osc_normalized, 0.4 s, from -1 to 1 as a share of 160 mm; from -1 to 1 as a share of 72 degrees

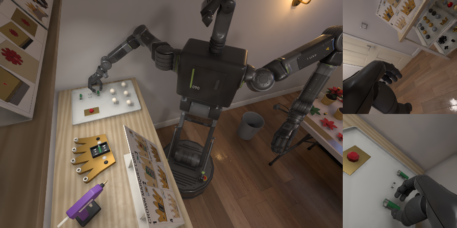R -11 -742 46, 0 -1 -100, 63 -78 1, 24, tips 15 28 125, 24 66 125, 6 66 125, -9 40 66, -22 39 59. L 113 434 162, 36 27 -89, -77 63 -11, 60, tips 15 -9 124, 21 -84 125, 4 -84 125, -12 -85 122, -27 -84 111. Base. Camera 720 31 896, -63 -18 -75, -33 94 5

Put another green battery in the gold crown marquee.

[-0.001, 0.006, -0.120, -0.008, -0.007, 0.005, 0.50, 0.000, 0.000, 0.000, 0.000, 0.000, 0.000, 0.000, 0.000, 0.000, 0.000, 0.000, 0.000, 0.000, 0.000, 0.000, 0.000, 0.000, 0.000, 0.000, 0.000, 0.000, -0.25, 0.000, 0.000, 0.000, 0.000, 0.000, 0.000, 0.000, 0.000, 0.000, 0.000, 0.000, 0.000, 0.000, 0.000, 0.000, 0.000, 0.000, 0.000]
